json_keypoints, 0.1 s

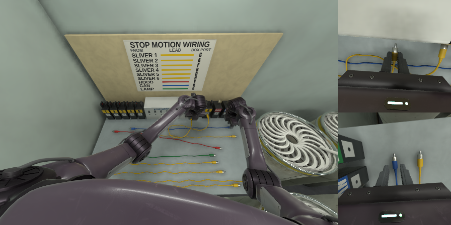R 589 -318 39, 5 -26 -96, -98 -19 0, 26. L 579 -57 70, 26 5 -96, 19 -98 0, 13. Base. Head 10 52. Camera 131 11 679, 60 11 -79, 17 -98 0
{"right": {"points": [583.4, -287.4, 155.2, 611.6, -314.0, 39.3, 566.1, -322.9, 39.6]}, "left": {"points": [547.4, -63.3, 185.4, 582.2, -73.6, 69.8, 576.0, -41.1, 69.8]}, "base": [0.0, 0.0, 0.000], "head": [0.175, 0.906]}

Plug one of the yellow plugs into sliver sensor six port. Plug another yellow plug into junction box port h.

{"right": {"points": [583.6, -287.3, 155.3, 611.8, -313.9, 39.4, 566.4, -322.8, 39.6]}, "left": {"points": [552.0, -63.9, 184.6, 584.3, -68.1, 68.7, 580.5, -48.1, 68.7]}, "base": [-0.2, 0.0, 0.000]}
